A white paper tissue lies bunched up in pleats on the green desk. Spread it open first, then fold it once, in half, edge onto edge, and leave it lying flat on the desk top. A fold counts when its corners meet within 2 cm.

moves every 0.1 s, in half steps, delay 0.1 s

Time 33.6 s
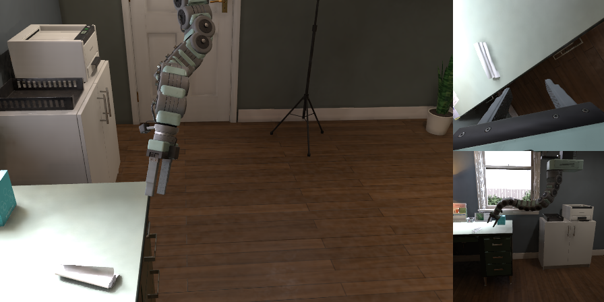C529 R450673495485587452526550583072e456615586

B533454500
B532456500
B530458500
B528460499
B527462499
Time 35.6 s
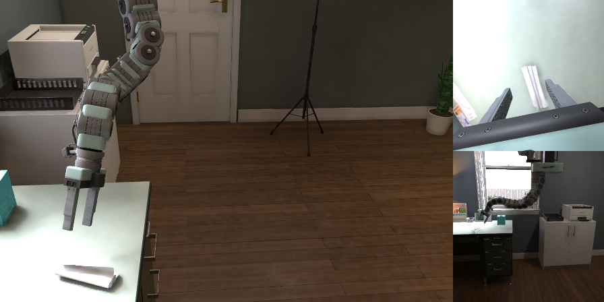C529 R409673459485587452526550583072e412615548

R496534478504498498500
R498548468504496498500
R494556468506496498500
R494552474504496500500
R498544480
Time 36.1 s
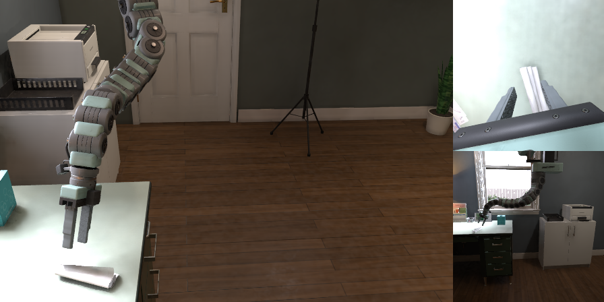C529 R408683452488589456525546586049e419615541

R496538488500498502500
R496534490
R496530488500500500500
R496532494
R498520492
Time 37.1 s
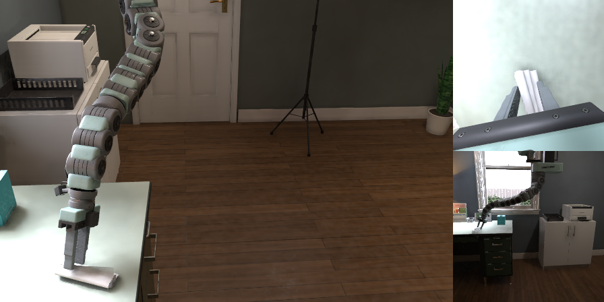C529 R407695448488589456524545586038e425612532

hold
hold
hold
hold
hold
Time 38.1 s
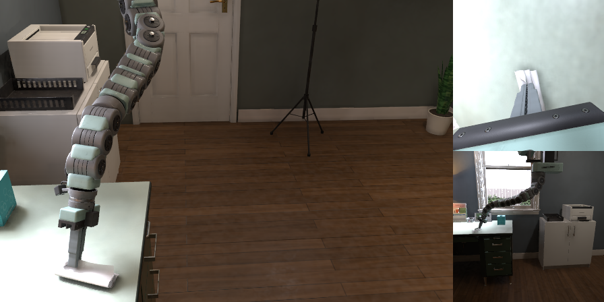C529 R407694448488589456523546586002e425612532

R490442508480486502500e443536573
R492432508476484502500e423532575
R492428510474480502500
R490430516476478500500
R486436526476478498500
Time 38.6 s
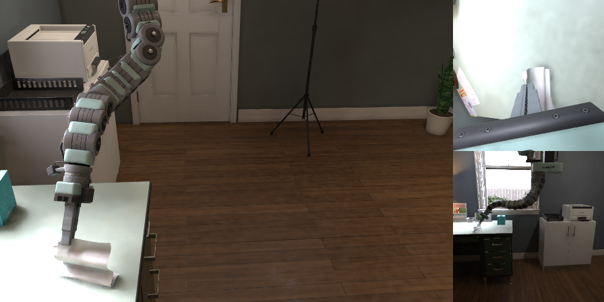C529 R404678451492579439511562578002e410620550

R480442532474478498500
R475448540474478500500
R473446538472478500500e419530579
R478458530478482498500e443534565
R484468522484486498500e463522545
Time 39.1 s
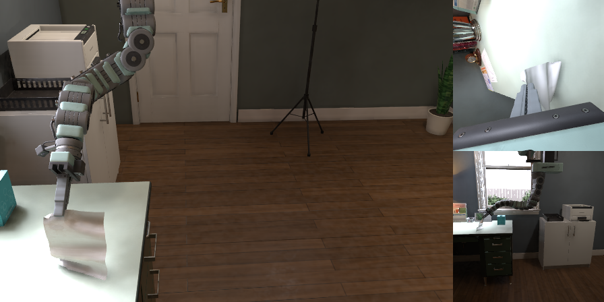C529 R398663460503563423497577563002e386623569

R490484510490492498500
hold
hold
hold
hold
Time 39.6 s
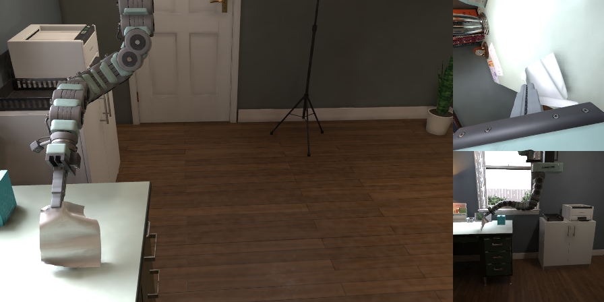C529 R397660462508559419495581558002e381626575

hold
hold
hold
hold
hold
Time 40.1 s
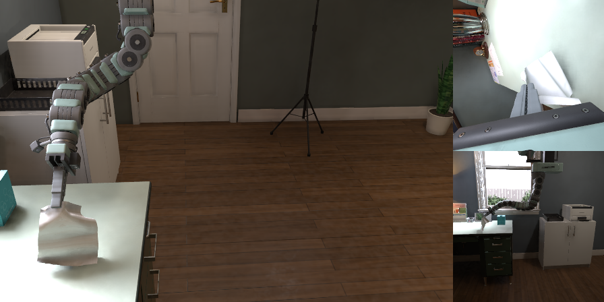C529 R397660462508559419495581558002e381626575

hold
hold
hold
R498506518502500502500
R497514536504500502500
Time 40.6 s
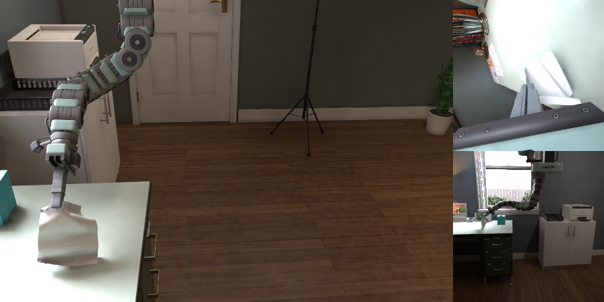C529 R397660462508559419495581558002e381626575

R495524554504498500500
R493528558506498500500e483516550
R493532562508500500500e491524548
R495534560508500500500e493522546
R493540560510498500500
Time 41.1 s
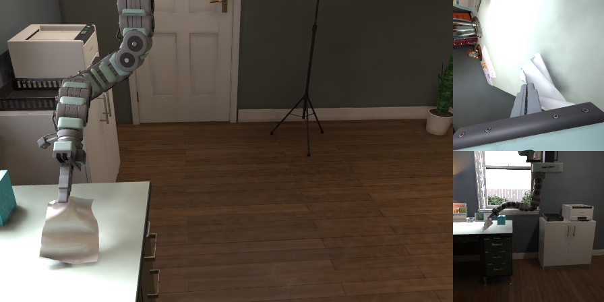C529 R396666477507563422494578562002e378629586

R493540560510498500500
R493540558510500500500
R493544560510500500500
R493542560508498500500
R495540558508498500500
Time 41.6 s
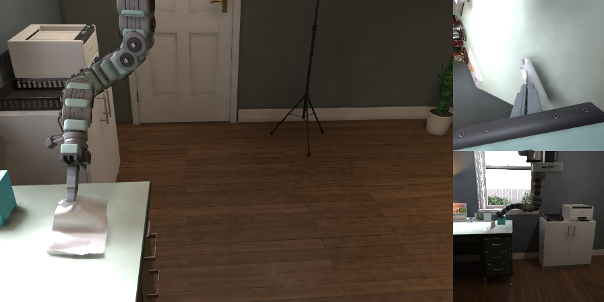C529 R394677493507569428494573569002e376632598

R495540558e501518550
R495542558504500500500e511532554
R493542558e511528556
R493540554e505518556
R495536552498500500500
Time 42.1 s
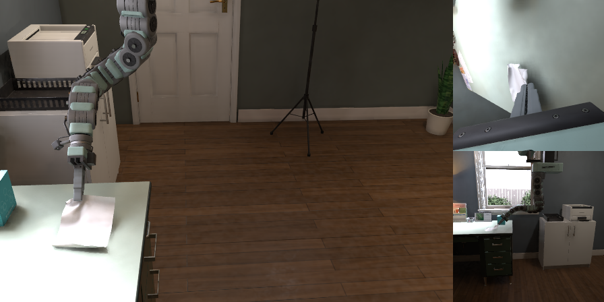C529 R393688508507571430493570571002e377637612

R497530548494500500500
R497524544490498498500
R495524542488498498500e511518564
R494516532490500498500e517522552
R498510520492500498500e517520536
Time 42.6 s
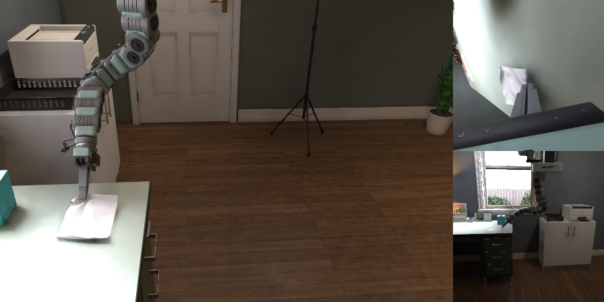C529 R391695520508566425494575566002e378640628

R498506510496500500500e508508518
hold
hold
hold
hold
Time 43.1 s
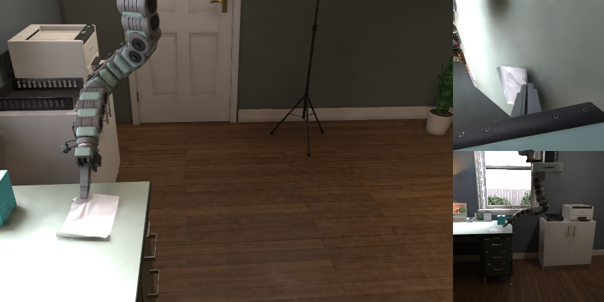C529 R391696522508564424494577564002e380643633

hold
R500500500
hold
hold
hold
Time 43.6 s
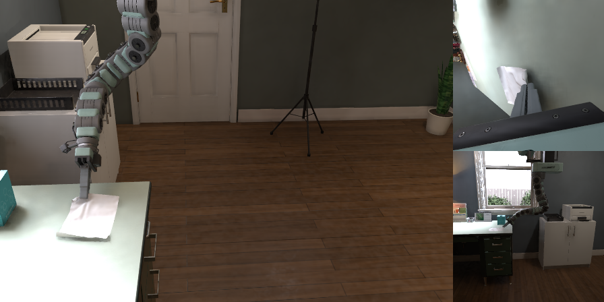C529 R391696522508564424494577564002e380643633

R500500500500500500515
hold
hold
hold
hold
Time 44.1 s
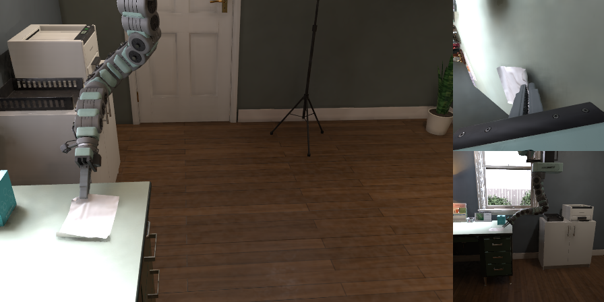C529 R391696522508564424494577564010e380643633

hold
R500498506
R498494518
R498482526500502500513e502486526
R498466522502504498500e514492524
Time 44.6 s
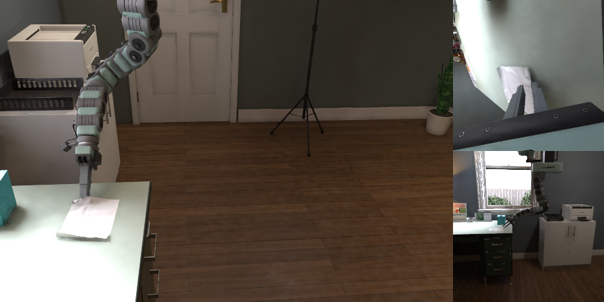C529 R391695524507564424494577564017e380642635

R504460510506512492526e532510506
R506466490512526482500e550530473
R510474476518540474525
R508482468522552468500
R512490470523558464517
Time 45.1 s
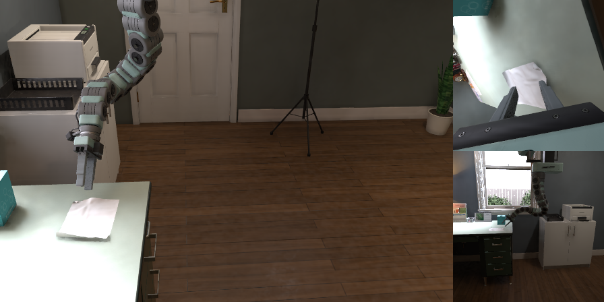C529 R392687523500571429520570569051e390646632

R514494470525560464500
R514496470527560464512
R514494470527558464500
R518494472527558464513
R520494472527560464500
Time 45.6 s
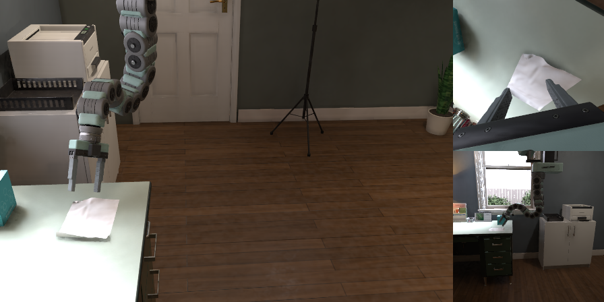C529 R395685516493585448573540556078e403648605

R522492472524554468512e504466400
R518492480520540476500e453464433
R508496488516532482500e425462453
R506498490514528482500e431462461
R510494488512528482504e449464463
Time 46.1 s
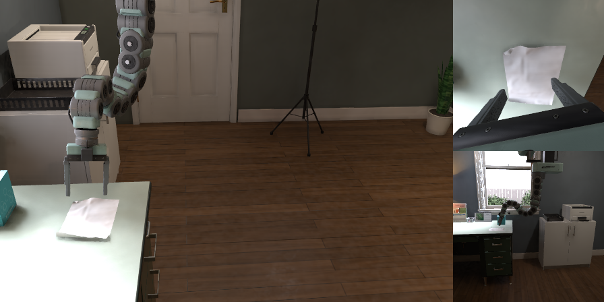C529 R399683510498594466596512525095e399640584

R510494490512526484500e465468465
R506496492510520488500e480478472
R502496494e490488486
R502500500
hold
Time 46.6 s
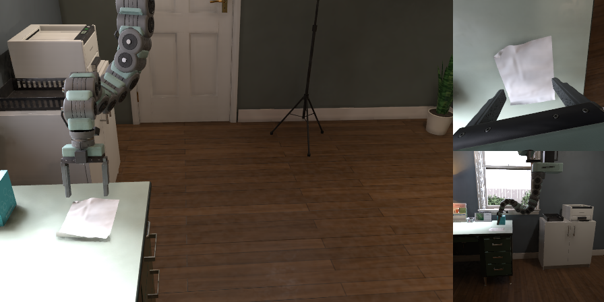C529 R400682508502596473600500509099e390633577

hold
R500518508510500500500e492492490
R498536516522502502500e488484476
R494546522530502504500e491480464
R496548526532502504500e499480460
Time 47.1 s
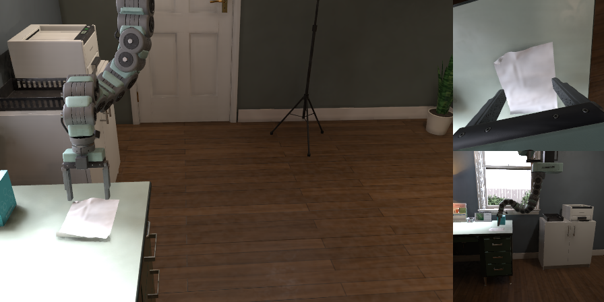C529 R400688510502599483600500509099e389631574

R496550528526504502500e502490474
R496546530518504502500e500496492
R497536534e490500514
R497526538502500502500e480500530
R497514542e473494542
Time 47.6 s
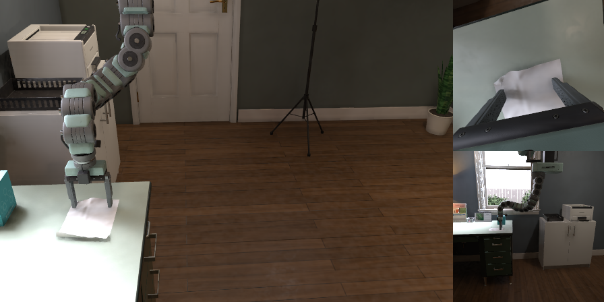C529 R399699518500600500600500507099e388629570

R495504546e469488542
R493500550e469486544
R495498550e473490542
R501482534496500498500
R498468518492500498500
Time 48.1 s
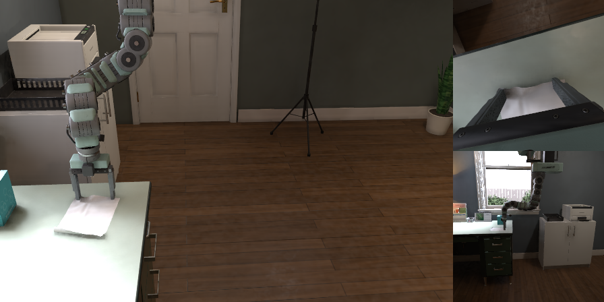C529 R398700530499600499600501507099e381626581

R500454484488500498500
R503450448484500498500
R507454418480500496500
R507464410478500496500
R507474424482500498500
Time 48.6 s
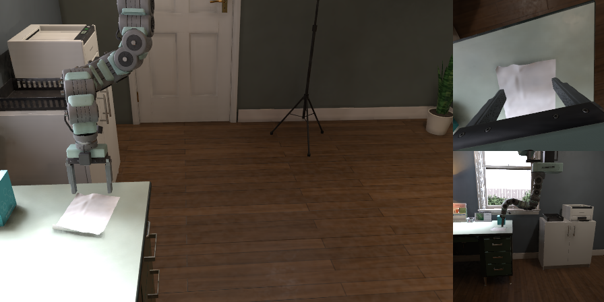C529 R399689520501599485600500507099e378622582

R503484448488500500500
R500494474492500500500
hold
R500500500
hold
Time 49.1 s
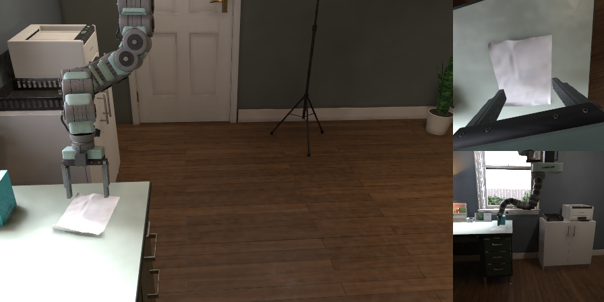C529 R399686510502597478600500507099e380621578

hold
R488516482502508500500
R477534464504514500500
R475546452504516500500
R475550450504516502500
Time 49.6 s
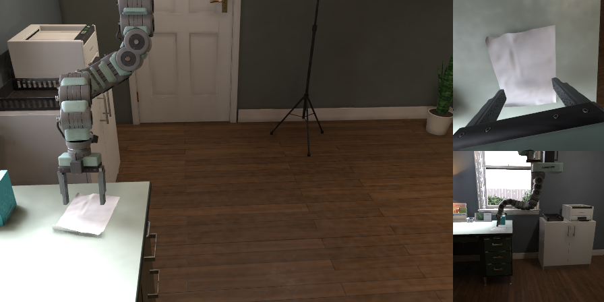C529 R397690505501598479600499501099e381623575

R483544452502512502500
R493534454498506502500
R495522456494502502500
R497510454490500502500
R497500446486500502500
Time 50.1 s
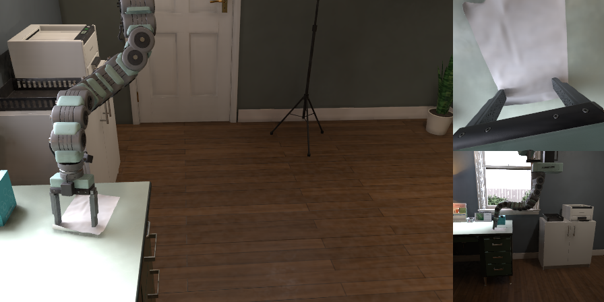C529 R393700493500598480600499494099e390626564

R499496444484500502500
R497498446482500502500
R497498446482500502500
R499498448482498502500
R499492448482496504493
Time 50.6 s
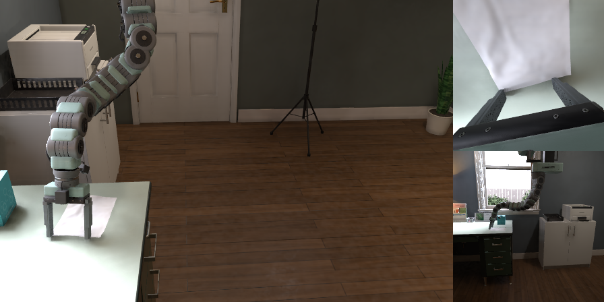C529 R392700481498595468600500494099e394627559

R497482462490484508500
R500468474498468512483
R502460486504450518500
R502466502508438520481
R502480514512434520500
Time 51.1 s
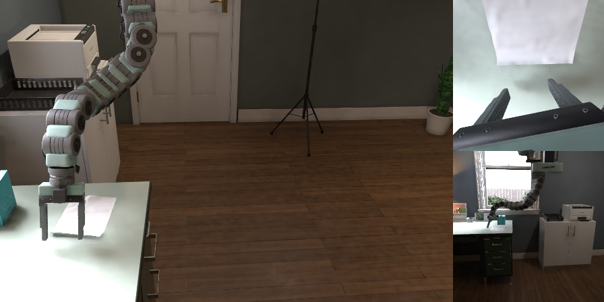C529 R392692472499593463597510522077e396624555

R502492516514432518486
R506496518514430518500
R504494518512430518487
R504496520512432518500
R502498520514432518487
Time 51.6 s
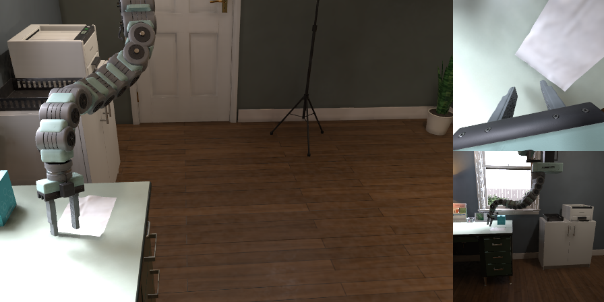C529 R393690476503597474562519576048e395620551

R500496518514432518500
R502494516512434516493
R504494512510448514500
R500496508506466510500
R500498504504482504500
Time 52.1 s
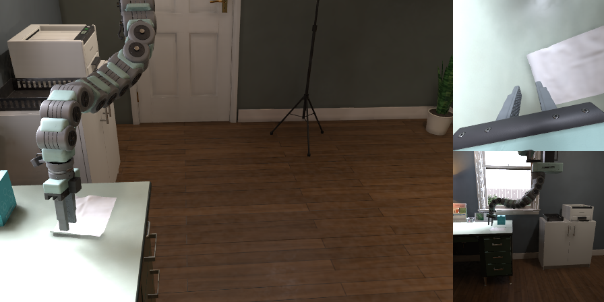C529 R394689480500599485511515598033e399617546

hold
hold
hold
R504512506502500500503
R510526512504500500500
